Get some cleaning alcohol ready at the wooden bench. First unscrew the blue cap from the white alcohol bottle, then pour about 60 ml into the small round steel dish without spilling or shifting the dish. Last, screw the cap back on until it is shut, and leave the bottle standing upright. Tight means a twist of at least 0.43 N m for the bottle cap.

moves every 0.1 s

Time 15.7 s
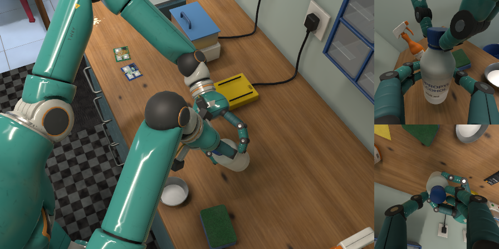C555 R518668356543587526423520561035t500474645i512525646m488527647e462646278 L524684360534537414413547486050t500535645i512467646m488467646e445622437

Ri500503500
hold
R500500500504509503500i500499500
R500500501512525508500
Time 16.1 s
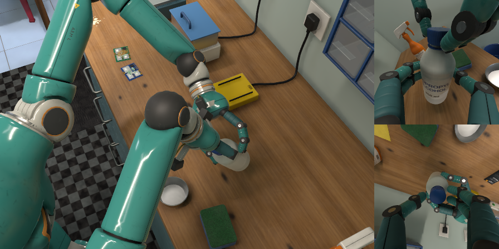C555 R518668356543587526426517565040t500471645i512528647m488528647e462646279 L524684360535537414413548485050t500535645i512467646m488467646e445622437

R501499501518537511500
R502499500520541511500 L500500500500499500500
R501499499515532509500t500504501i500495500m500495500
R500500500507515505500
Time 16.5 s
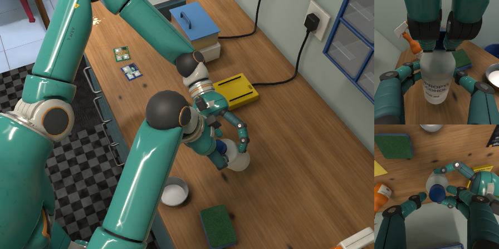C555 R518668356543587526469487594038t500472645i512527646m488527647e462647280 L524684360536537414413548484050t500535645i512467646m488467646e445622437

R500500500502504501500t500504500i500495500m500495500
Rt500505500i500495500m500495500 Li500534489m500534488
Rt500506500i500495500m500495500
Ri500499500m500495500
